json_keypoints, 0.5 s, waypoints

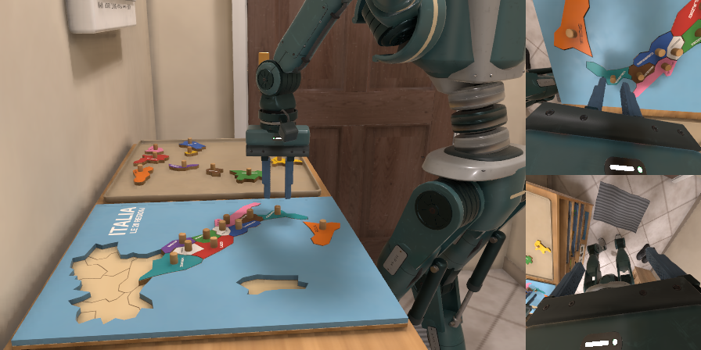R 331 -120 331, 0 0 -100, 0 -100 0, 110. L 53 504 63, 0 0 -100, 63 78 0, 27. Base. Camera -607 1014 375, 77 -55 -32, -59 -81 0
{"right": {"points": [331.5, -120.1, 451.1, 331.5, -55.0, 331.1, 331.5, -185.0, 331.1]}, "left": {"points": [53.2, 504.3, 183.0, 67.4, 522.3, 62.9, 37.9, 485.8, 63.1]}, "base": [0.0, 0.0, 0.000]}

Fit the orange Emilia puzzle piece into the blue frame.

{"right": {"points": [331.4, -119.9, 451.3, 331.4, -54.9, 331.4, 331.4, -184.9, 331.3]}, "left": {"points": [102.4, 512.2, 218.6, 114.8, 531.8, 98.6, 81.7, 498.6, 98.9]}, "base": [-0.1, 0.0, 0.000]}
